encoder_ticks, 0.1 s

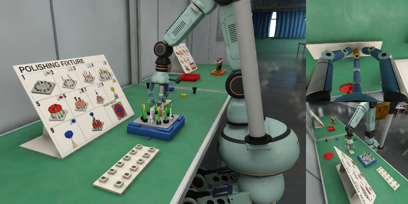R joints -3 -4 129 8 39 -62, 335 39 32, 6 10 -99, 52 85 12, 30, tips 0 -23 146, 20 11 147, -20 11 146. Torso joints 102. Base. Camera -66 1028 347, 38 -88 -29, -92 -40 0
2019,1999,3519,2141,2496,1340,30,0,-23,146,20,11,147,-20,11,146,102,0,0,2048

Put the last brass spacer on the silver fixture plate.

2019,1997,3519,2140,2496,1340,25,0,-19,146,16,8,147,-16,9,146,102,0,0,2048
